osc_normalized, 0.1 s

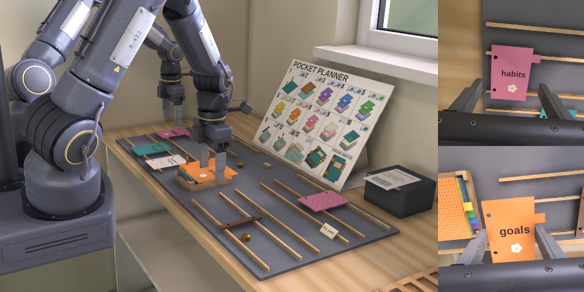R 411 -110 91, -1 0 -100, 0 -100 0, 69. L 519 376 68, -1 0 -100, 1 -100 0, 83. Base. Camera -88 -1059 552, 45 82 -35, 88 -48 1

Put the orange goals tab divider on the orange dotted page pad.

[0.035, 0.123, 0.010, 0.000, 0.000, 0.000, -0.11, 0.000, 0.000, 0.000, 0.000, 0.000, 0.000, -0.52, 0.000, 0.000, 0.000]
